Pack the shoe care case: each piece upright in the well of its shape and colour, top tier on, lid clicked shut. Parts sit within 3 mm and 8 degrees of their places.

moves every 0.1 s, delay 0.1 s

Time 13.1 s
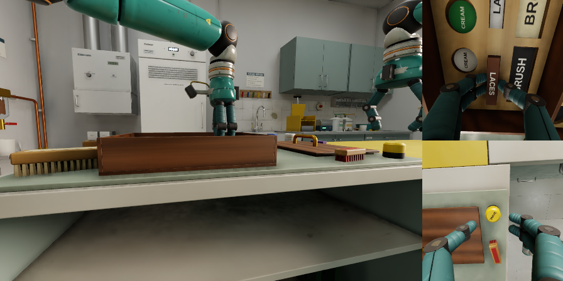C505 R609500346500600500521500402056t500463645i512536646m488536646e626452274 L505512345500600500479500598015t500516645i512484646m488484646e448454298

L500502500
L500503500
hold
L500500500
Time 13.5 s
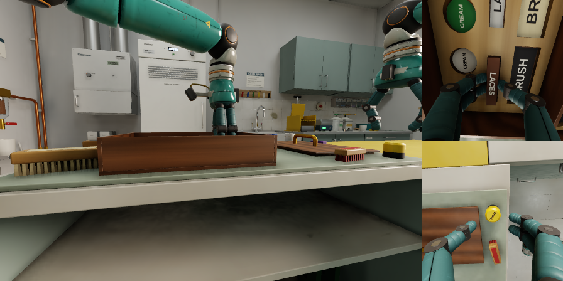C505 R609500346500600500521500402056t500463645i512536646m488536646e626452274 L506512345500600500479500598016t500516645i512483646m488483646e448454298

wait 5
Lt500492497
Lt500496499i500503499m500503499
Lt500501500i500499500m500499500
Lt500502500i500498500m500498500
Lt500503500i500497500m500497500
Lt500504500i500496500m500496500
Li500497500m500497500
Lt500503500
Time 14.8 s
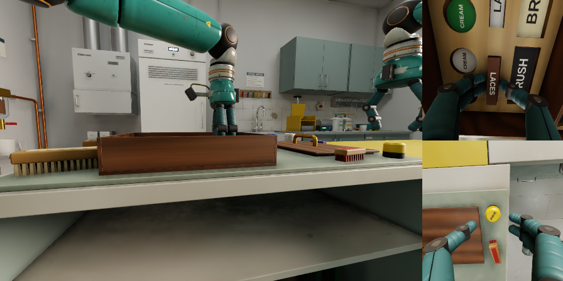C505 R609500346500600500521500402056t500463645i512536646m488536646e626452274 L506512345500600500479500598025t500521645i512479646m488479646e448454298

Lt500502500
L500497500t500502500
L500493500
L500486500
L499479500
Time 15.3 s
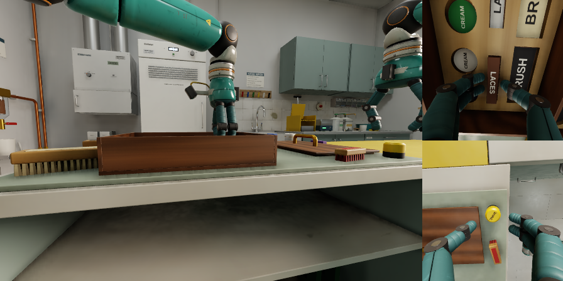C505 R609500346500600500521500402056t500463645i512536646m488536646e626452274 L505510345500600500479500598027t500523645i512479646m488479646e448452297

L499471499
L498464497t500502500i500498500m500498500
L488469492500503500500t500510500i500489500m500489500
L475479487500506500500t500518500i500481500m500481500
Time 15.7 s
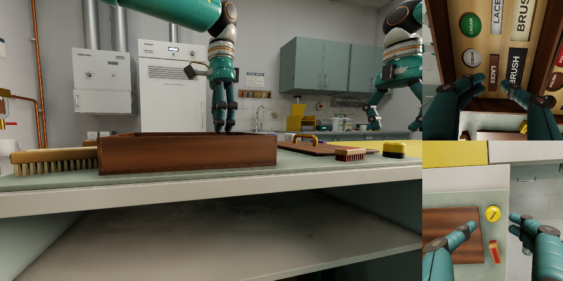C505 R609500346500600500521500402056t500463645i512536646m488536646e626452274 L504497344500600500480500598030t500524645i512477647m488477647e446445296

L467489484499508500500t500524500i500476500m500476500
L464495482499508500500t500526500i500474500m500474500
L462499480500508500500t500520500i500480500m500480500
L462500480500508500500
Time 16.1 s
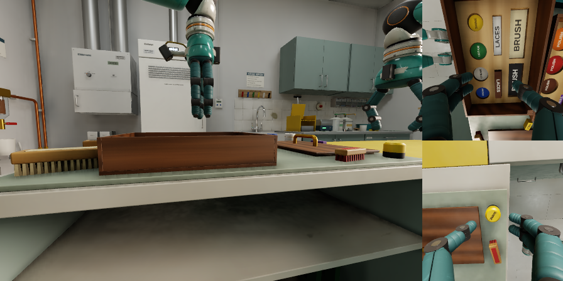C505 R609500346500600500521500402056t500463645i512536646m488536646e626452274 L490493337500600500491500600085t500552646i512450647m488450647e426442293

L462499480499508500500
L463499481499508500500
L463499481499509500500
L463499482499509500500
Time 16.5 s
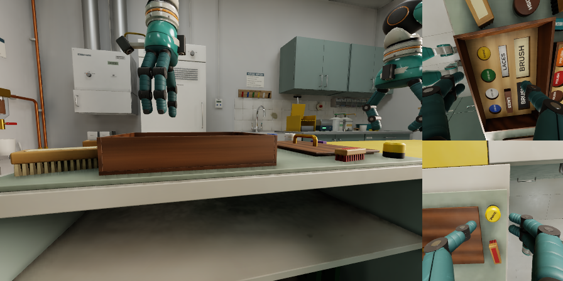C505 R609500346500600500521500402056t500463645i512536646m488536646e626452274 L473492328501600501504499600100t500559646i512442647m488442647e408443287

L463498482499508501500e466498479
L462499481499508501500
L463499480500508500500
L464500480500508500500
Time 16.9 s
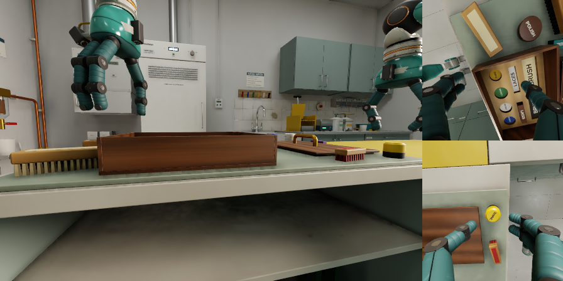C505 R609500346500600500521500402056t500463645i512536646m488536646e626452274 L456492320500600500517500599100t500559646i512442647m488442647e393443276

L464499480499508500500
L463499480499508500500
L462499481499508501500
L462499482500508501500
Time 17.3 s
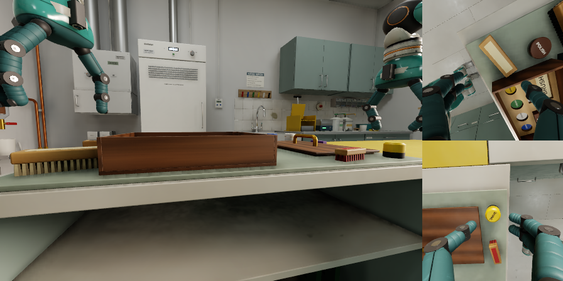C505 R609500346500600500521500402056t500463645i512536646m488536646e626452274 L440491311501600500529500596100t500559646i512442647m488442647e380445264

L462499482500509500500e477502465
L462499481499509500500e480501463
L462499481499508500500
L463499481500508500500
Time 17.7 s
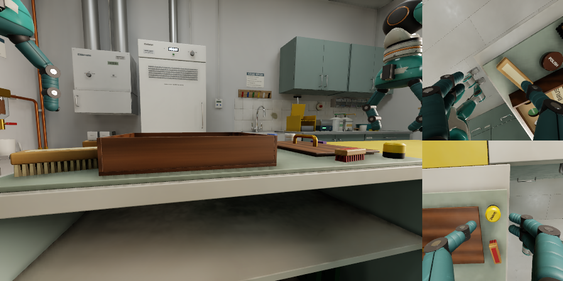C505 R609500346500600500521500402056t500463645i512536646m488536646e626453274 L423491302500600500542500591100t500559646i512442647m488442647e371447247

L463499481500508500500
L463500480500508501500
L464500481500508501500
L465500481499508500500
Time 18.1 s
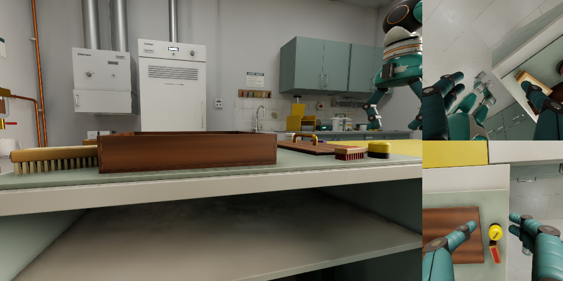C505 R609499346500600500521500402056t500463645i512536646m488536646e626452274 L407490294500600500553500585100t500559646i512442647m488442647e366448231

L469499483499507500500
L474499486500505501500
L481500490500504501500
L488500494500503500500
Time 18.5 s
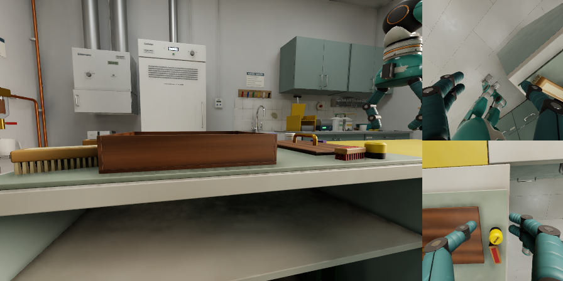C505 R609499346500600500521500402056t500463645i512536646m488536646e626452274 L394490287500600500561500580100t500559646i512442647m488442647e364449220

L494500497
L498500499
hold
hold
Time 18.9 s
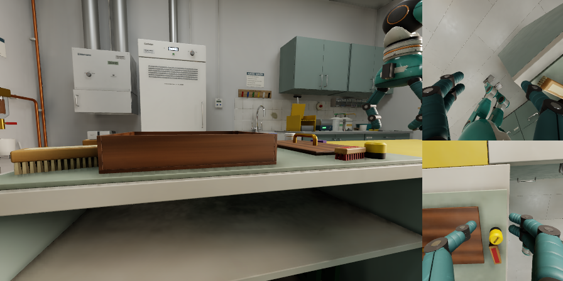C505 R609499346500600500521500402056t500463645i512536646m488536646e626452274 L391490285500600500562500578100t500559646i512442647m488442647e364449218

R497500499t500501500
R492500498t500508499i500494500m500494500
R486501496t500503500i500497500m500497500
R480502495t500509499i500493500m500493500
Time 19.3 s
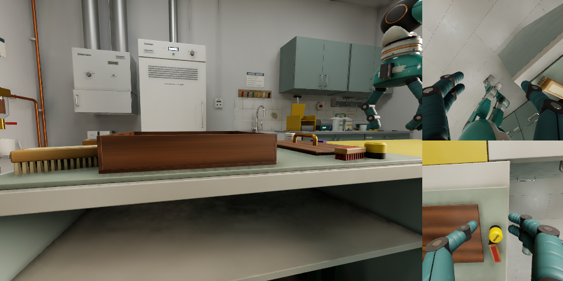C505 R605500345500600500521500402048t500468645i512533646m488533646e626452274 L391490285500600500562500578100t500559646i512442647m488442647e364449218

R475502494t500498501i500500501m500500501
R473504494
R477508495i500502500m500502500
R483511496500500501500
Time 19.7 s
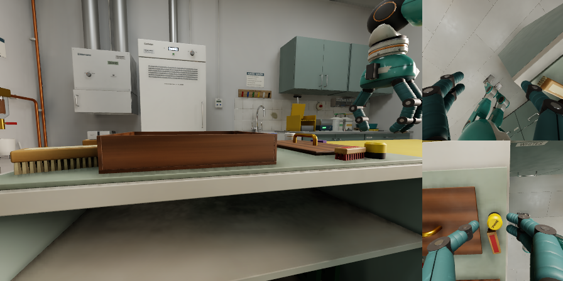C505 R594502343501600500521500402049t500466646i512532647m488532647e625452275 L391490285500600500562500578100t500559646i512442647m488442647e364449218

R491511498
R497509499
hold
hold
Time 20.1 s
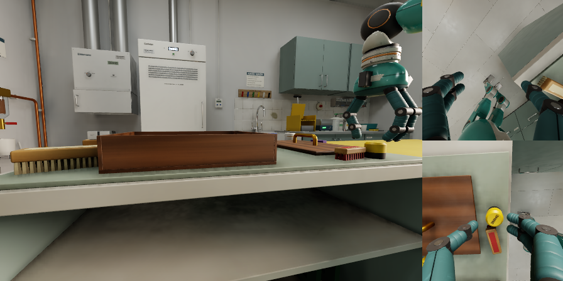C505 R592505342500600500521500402050t500466646i512533646m488533646e625453275 L392490286500600500562500578100t500559646i512442647m488442647e364449218

hold
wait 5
R500501500t500501500i500499500m500499500
R500502500
R501503499
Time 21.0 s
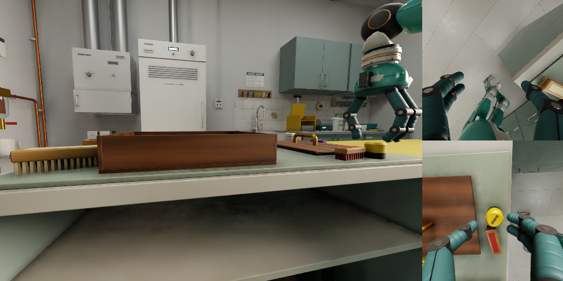C505 R592506342500600500521500402049t500466646i512532647m488532647e626453275 L391490286500600500562500578100t500559646i512442647m488442647e364449218

R501504499
R501505499
R501506499
R501506499
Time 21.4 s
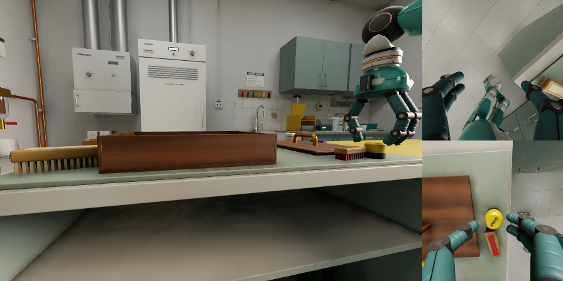C505 R592508342500600500521500402049t500467646i512532647m488532647e626453275 L391490286500600500562500578100t500559646i512442647m488442647e364449218

R501505499
R501505499
R501504500
R500502500
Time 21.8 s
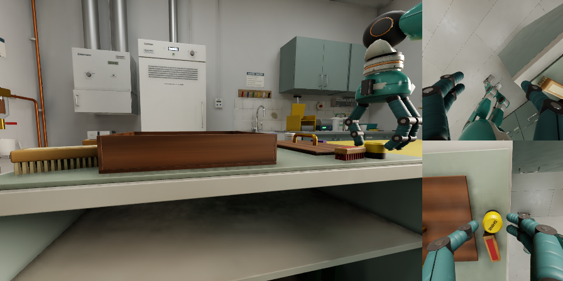C505 R593510341500600500521500402049t500467646i512532647m488532647e626454274 L391490285500600500562500578100t500559646i512442647m488442647e364449218

R500501500
hold
hold
Rt500504500i500497500m500497500
Rt500505500i500495500m500495500
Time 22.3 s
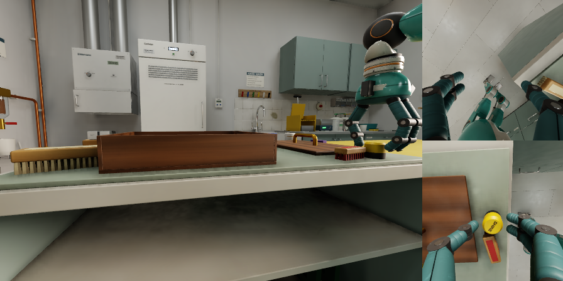C505 R593510341500600500521500402047t500467646i512531647m488531647e626454274 L391490286500600500562500578100t500559646i512442647m488442647e364449218

Rt500505500i500495500m500495500
Rt500505500i500495500m500495500
Rt500506500i500495500m500495500
Rt500505500i500495500m500495500
